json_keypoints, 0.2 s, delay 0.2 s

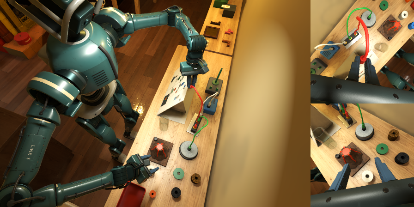R 416 -244 177, 39 56 -73, 82 -57 0, 59. L 482 129 354, 12 -21 -97, -88 -48 0, 13. Base. Camera 505 -407 996, -20 50 -85, 94 35 -1
{"right": {"points": [369.0, -311.3, 264.7, 383.9, -221.8, 176.7, 448.6, -267.1, 177.1]}, "left": {"points": [467.4, 154.2, 470.2, 467.2, 121.0, 353.7, 496.1, 136.8, 353.8]}, "base": [0.0, 0.0, 0.000]}

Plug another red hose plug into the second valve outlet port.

{"right": {"points": [368.8, -313.5, 263.4, 383.4, -224.2, 175.3, 448.2, -269.3, 175.7]}, "left": {"points": [467.5, 152.1, 470.1, 473.2, 122.0, 353.7, 490.7, 131.8, 353.7]}}
